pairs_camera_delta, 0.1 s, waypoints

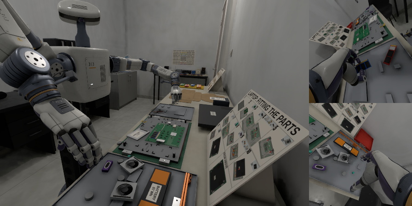R -188 119 372, -3 95 30, 94 13 -32, 96, tips 15 -12 123, 21 106 124, 4 106 125, -13 107 122, -28 104 102. L 136 13 1077, -1 99 13, 7 -13 99, 14, tips 17 -25 107, 18 -65 108, 6 -45 65, -10 -42 58, -22 -41 53. Base. Camera 380, 3 -95 -30

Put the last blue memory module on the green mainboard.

L: position x=-12 y=+7 z=-27 rotation rx=+1.4 ry=-8.8 rz=-1.8 grip=-14 thumb thumb_x=+0 thumb_y=-3 thumb_z=-1 index index_x=+1 index_y=+5 index_z=-2 middle middle_x=+0 middle_y=+0 middle_z=+0 ring ring_x=+0 ring_y=+0 ring_z=+0 little little_x=+0 little_y=+0 little_z=+0 | base forward=+0 left=+0 turn_left=+0.0
